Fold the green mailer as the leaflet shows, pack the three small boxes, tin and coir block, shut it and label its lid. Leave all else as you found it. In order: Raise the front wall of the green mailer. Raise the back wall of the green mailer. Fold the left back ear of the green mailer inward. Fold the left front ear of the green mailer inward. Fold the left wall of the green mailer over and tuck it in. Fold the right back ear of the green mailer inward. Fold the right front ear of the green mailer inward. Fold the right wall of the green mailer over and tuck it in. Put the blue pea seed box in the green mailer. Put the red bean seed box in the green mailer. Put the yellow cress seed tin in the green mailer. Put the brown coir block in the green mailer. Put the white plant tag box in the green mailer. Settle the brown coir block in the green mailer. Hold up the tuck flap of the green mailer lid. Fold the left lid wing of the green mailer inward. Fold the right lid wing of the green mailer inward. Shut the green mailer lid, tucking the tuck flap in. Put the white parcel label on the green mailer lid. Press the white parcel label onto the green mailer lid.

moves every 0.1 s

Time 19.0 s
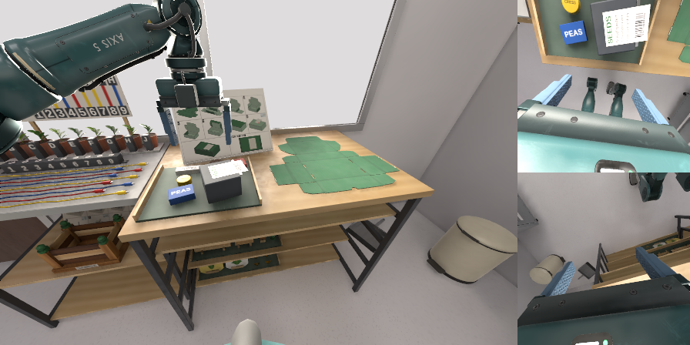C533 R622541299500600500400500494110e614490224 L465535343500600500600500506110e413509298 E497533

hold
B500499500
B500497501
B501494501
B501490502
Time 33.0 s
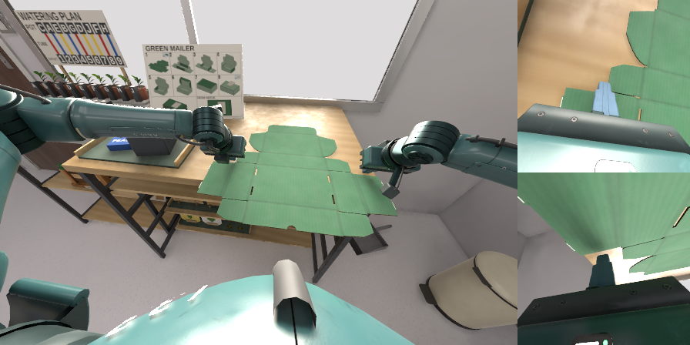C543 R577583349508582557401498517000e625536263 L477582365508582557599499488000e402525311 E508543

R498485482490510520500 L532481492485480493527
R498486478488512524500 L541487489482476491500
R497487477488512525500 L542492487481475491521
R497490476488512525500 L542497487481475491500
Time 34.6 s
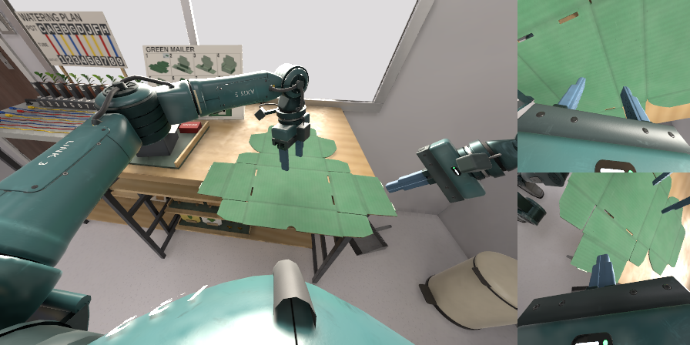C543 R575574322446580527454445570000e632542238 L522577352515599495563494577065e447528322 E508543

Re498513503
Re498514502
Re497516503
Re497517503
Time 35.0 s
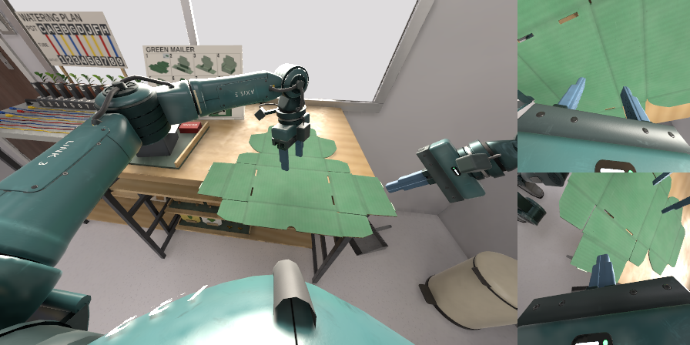C543 R575574322446580527454445570000e631549239 L522577352515599496563494577065e447528322 E508543

Re496519503
Re494522505
Re492524507
Re491526508
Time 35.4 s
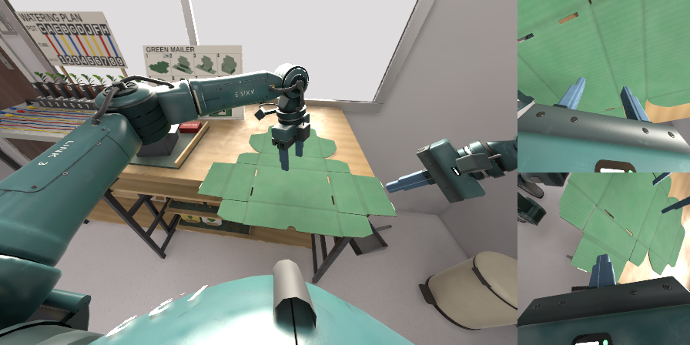C543 R575574322446580527454445570000e629558242 L522577352515599496563494577065e447528322 E508543

R500501499499501501500e490526507 L502501500499499500511
R499500490495505509500e495518492 L516502496494492497500
R498500479491509518500e501507473 L531506491489485494500
R498500474489512523500e503502461 L528514491491488495500
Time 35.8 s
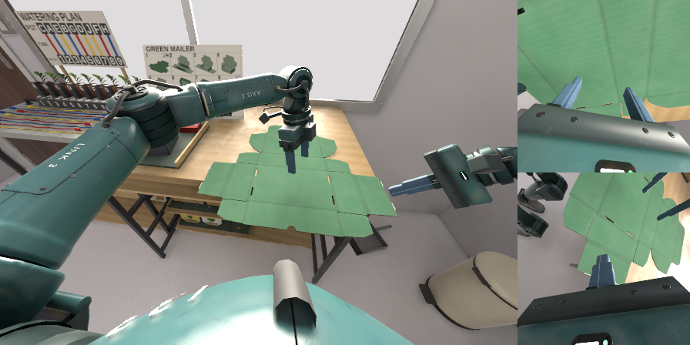C543 R575574318438574526467445576000e627565238 L529578350520597489554498584076e452530322 E508543

R498499474488512524500e499507460 L515522495496495498500
R497499474488512525500e492516463 L505521499
R497500473487512525500e486524463 L501515500
R497501473487512524500e480529464 L500510500
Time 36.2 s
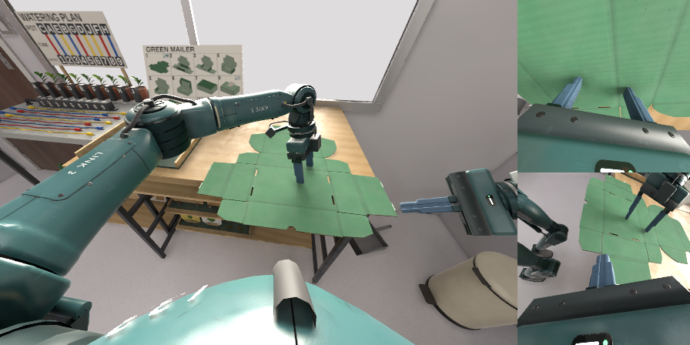C543 R574574306419552528502454589000e623572221 L533586349523597487550500587076e454534322 E508543

R498502474488512524500 L499511500
R497506476488512524500
R497511477487512524500 L499511500
R496516482487512525500
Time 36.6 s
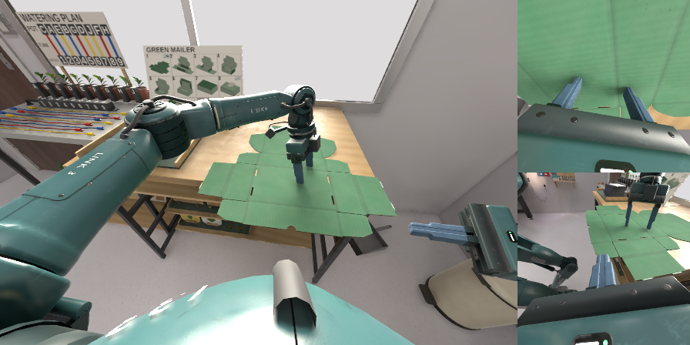C543 R573576296411527538532477592000e611584205 L533586350523596487550500587076e454535322 E508543

R496520487488511524500
R495524492492508517500
R493525496495504509500
R489523501
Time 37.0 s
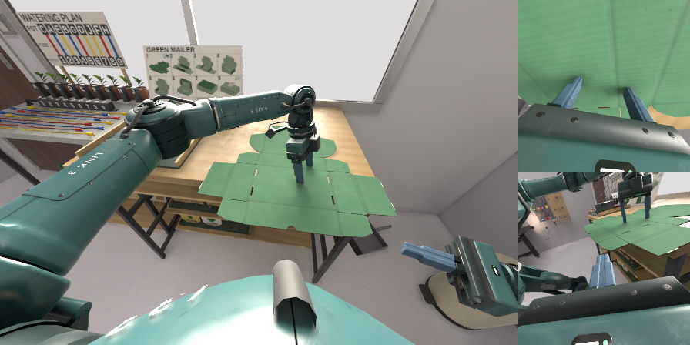C543 R571585291412508547547500588000e598590195 L533586350523596487550500587076e454535322 E508543

R486521504
R482515507
R479510509
R477506510
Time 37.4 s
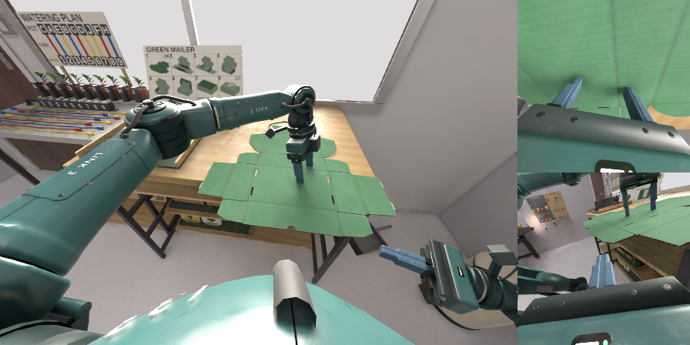C543 R563592294412508547547500588000e595593196 L533586350523596487550500587076e454535322 E508543

R476503511
R476501511
R476501511
R476500511
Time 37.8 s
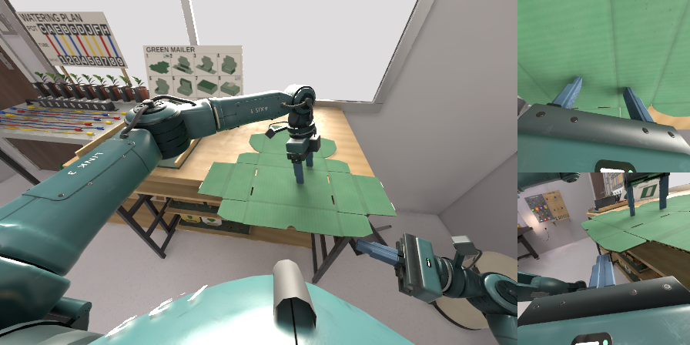C543 R552593298412508546547500588000e593596199 L533586350523596487550500587076e454535322 E508543

R477500512
R477500512
R478500511
R483491507499501498500
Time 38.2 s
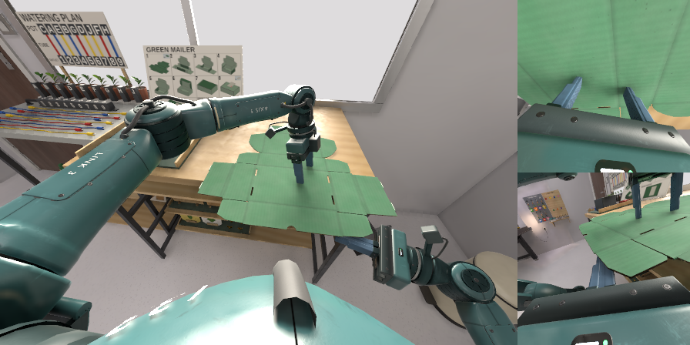C543 R542592303412508546547500589000e592599203 L533586350523596487550500587076e454535322 E508543

R490482502497501496500
R496485500498500496500
hold
R499498500500500500500
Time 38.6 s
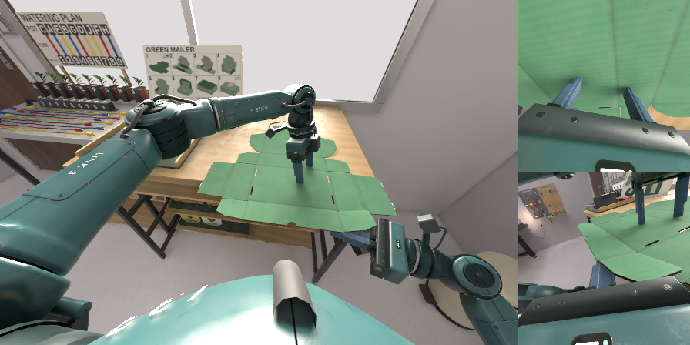C543 R539587303413514547547500588000e596597205 L533586349523596486550501587076e454535322 E508543

hold
R499497501500500500500
R500490503497500494500
R501482506494500487500e531485525
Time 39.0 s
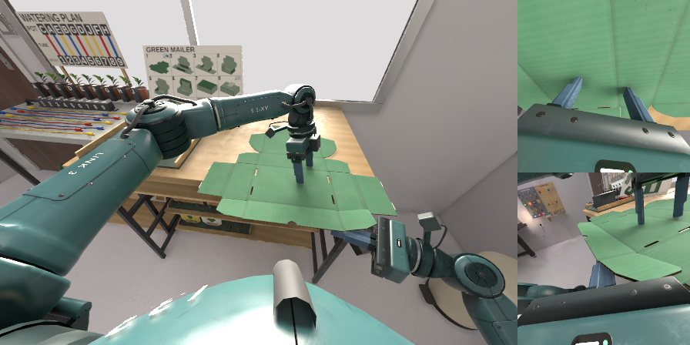C543 R539586304413518547547501588000e599596207 L533586350522596486550501587076e455535322 E508543

R501478511492499484500e538480539 L500512500
R502478516492498485500e536478549
R503481521494496487500e527480554
R504485526496493490500
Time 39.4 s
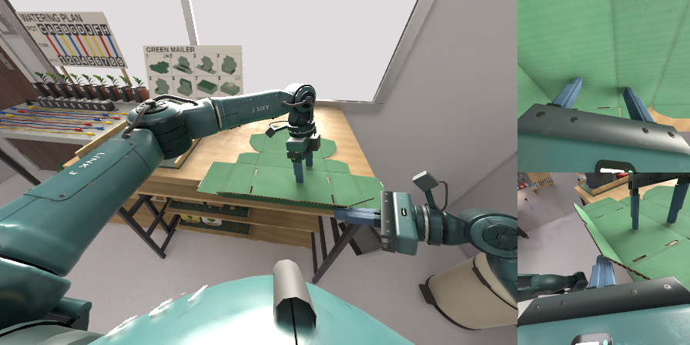C543 R540578309418541540544501590000e613587226 L533586349522596485550502587076e455535322 E508543

R504491528498490495500
R505496529500488498500
R504501525501491500500
R503502521501495501500
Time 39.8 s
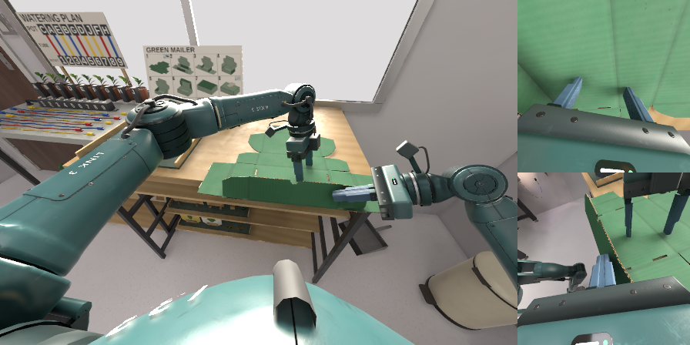C543 R542576319416548525529501596000e614584244 L533586350522597487549501587075e455534322 E508543

R502505518
R500501501500500500500 L500501501500500500500
hold
hold
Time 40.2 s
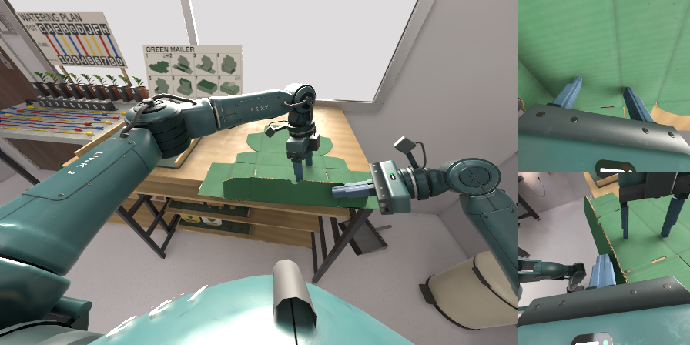C543 R542576320415548524528501596000e614584246 L533586350522597488549500587076e455534322 E508543

hold
hold
L500506500
L500509500
R502502506500499500500 L500510500
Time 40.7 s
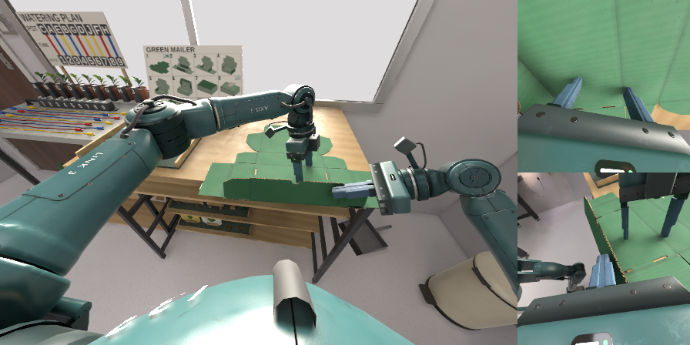C543 R542576321415547524528501596000e614584246 L533586350523597488549500587076e455535322 E508543

R505502512500497501500
R506504515501496501500
R504505516501497500500
R504507515 L499511498499501501500
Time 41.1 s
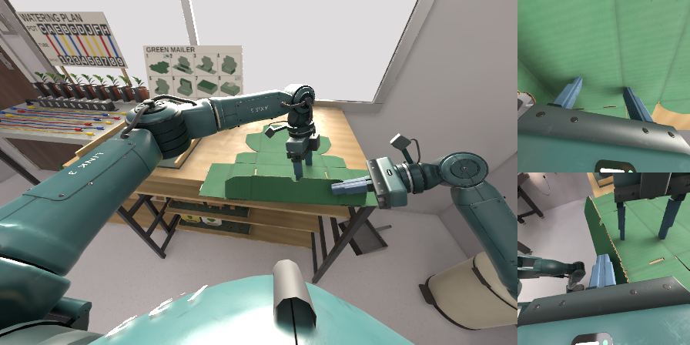C543 R543577325414547520523501597000e612584250 L533586351523597488548500588075e455535322 E508543

R503507513
R502505509
R502502505
R502494492
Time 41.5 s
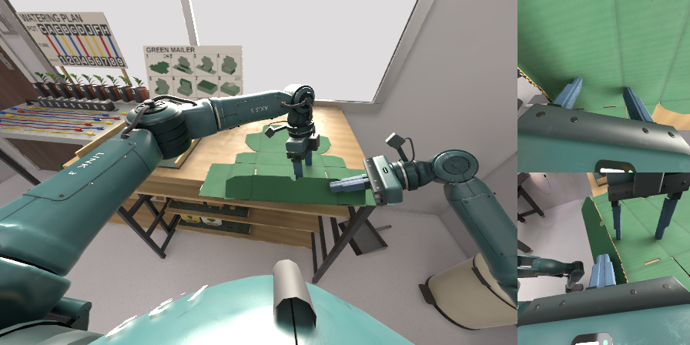C543 R543578327414547519522501598000e611585252 L533586351523597488548500588075e455535322 E508543

R503486479
R505482472499500500500
R508482475498500501514 L500509498
R520480492495500501500 L500504498
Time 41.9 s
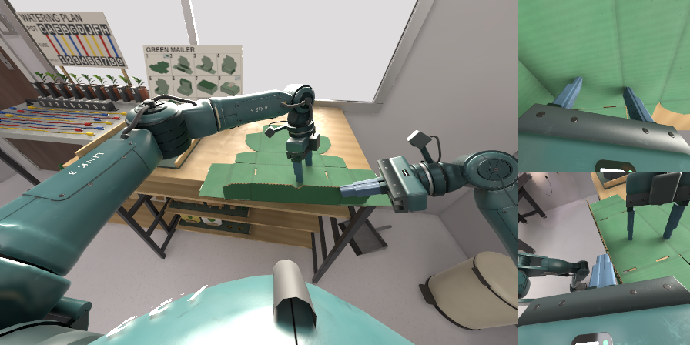C543 R545571317414547519523502597001e616581245 L533586351523597488548500588075e455535322 E508543

R532479513491500501525 L499498496
R537485530490500502500 L494496484499500500500
R536493537490500502518 L488495472500498500500
R534497540490501502500 L485499465500498500500
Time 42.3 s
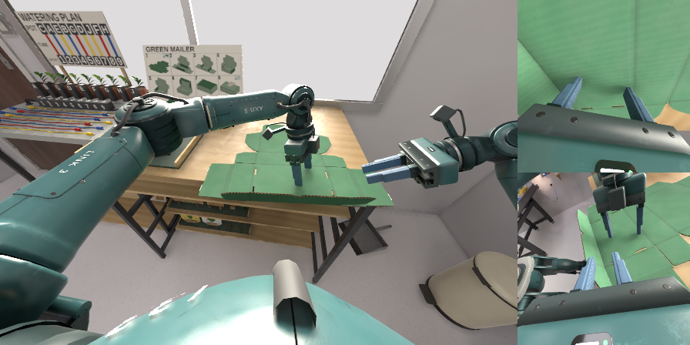C543 R560564327413548513523516596035e617574255 L530585344523597487547500588076e449534322 E508543

R533499542490501501514 L486503465500498500500
R530505544490501501500 L491506478502498499500
R524512545491501501514 L497506493504499499500
R512523544491501501500 L500504499508500499500
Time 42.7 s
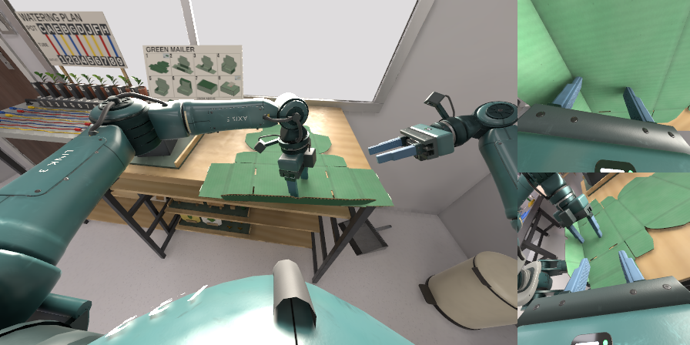C543 R573566346412547507524530592058e612567272 L527586335524597492545496589076e440533323 E508543

R501532540491500501508 L500503499512501499500
R495532531492500501500 L500503499514501498500
R494524521494501500500 L500502500513500498500
R496514511 L500503500509500499500
